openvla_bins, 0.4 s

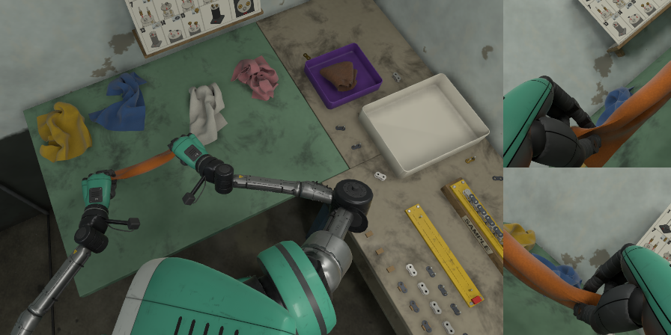R -227 -48 1163, -43 -6 90, -59 -74 -33, 0, tips 15 38 125, 16 56 125, 7 44 67, -10 42 59, -22 41 54. L -401 31 1131, -6 -22 97, 9 97 23, 0, tips 16 -38 124, 17 -54 125, 7 -45 63, -10 -43 56, -22 -41 51. Base. Camera 2042, 0 -39 -92

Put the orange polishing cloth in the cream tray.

128 128 128 128 128 128 0 128 128 128 128 127 128 128 128 128 128 128 128 128 128 128 128 128 128 128 128 128 1 128 128 128 128 128 128 128 128 128 128 128 128 128 128 128 130 126 125
